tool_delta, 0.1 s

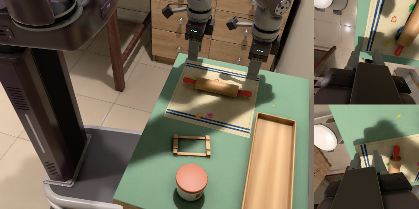R 278 615 693, 0 100 0, -31 -1 -95, 37. L 113 603 766, 0 100 1, -31 1 -95, 37. Base. Camera 651, 0 74 67, 100 0 0

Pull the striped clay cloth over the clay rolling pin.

R499500506500500500510 L501507509500500500500 B500500500
